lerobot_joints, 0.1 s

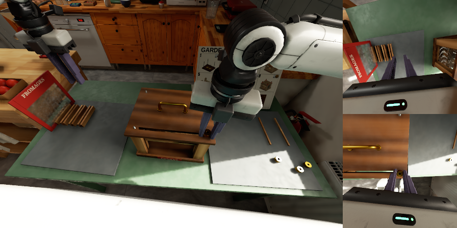R joints 94 30 -83 121 98 -96 -80, 339 -80 209, 0 0 -100, -16 -99 0, 22. L joints 118 57 -117 80 -75 90 19, 506 411 237, 1 0 -100, -1 -100 0, 27. Torso joints 404. Base. Head 6 53. Camera 144 8 545, 60 6 -80, 10 -99 0
{"right_j1.pos": 94.4, "right_j2.pos": 30.2, "right_j3.pos": -82.7, "right_j4.pos": 121.0, "right_j5.pos": 98.1, "right_j6.pos": -96.0, "right_j7.pos": -79.6, "right_grip.pos": 17, "left_j1.pos": 118.2, "left_j2.pos": 57.2, "left_j3.pos": -116.5, "left_j4.pos": 79.8, "left_j5.pos": -74.9, "left_j6.pos": 90.2, "left_j7.pos": 18.7, "left_grip.pos": 21, "t1.pos": 404.4, "forward.pos": 0.0, "left.pos": 0.0, "turn_left.pos": 0.0, "pan.pos": 5.7, "tilt.pos": 52.7}

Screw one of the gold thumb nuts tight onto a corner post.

{"right_j1.pos": 94.6, "right_j2.pos": 30.3, "right_j3.pos": -82.9, "right_j4.pos": 120.9, "right_j5.pos": 98.2, "right_j6.pos": -95.8, "right_j7.pos": -68.8, "right_grip.pos": 15, "left_j1.pos": 118.2, "left_j2.pos": 57.2, "left_j3.pos": -116.5, "left_j4.pos": 79.8, "left_j5.pos": -74.9, "left_j6.pos": 90.2, "left_j7.pos": 18.7, "left_grip.pos": 21, "t1.pos": 404.4, "forward.pos": 0.0, "left.pos": 0.0, "turn_left.pos": 0.0, "pan.pos": 5.7, "tilt.pos": 52.7}
